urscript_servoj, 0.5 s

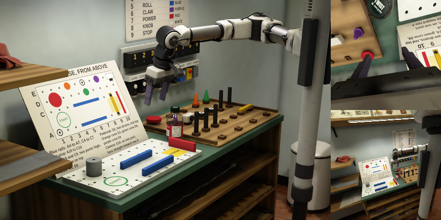R joints 14 94 -92 106 -99 82 -112, 666 332 137, 21 10 -97, -44 90 0, 76. Torso joints 642. Base. Camera -830 1109 568, 85 -46 -27, -48 -88 1
servoj([0.2421, 1.6484, -1.6008, 1.8536, -1.7241, 1.4257, -1.9627])
rq_move(79)
set_torso([0.642])
set_base([0.000, 0.000, 0.0000])

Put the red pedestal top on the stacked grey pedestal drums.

servoj([0.3103, 1.5983, -1.6520, 1.6193, -1.7341, 1.3339, -2.2550])
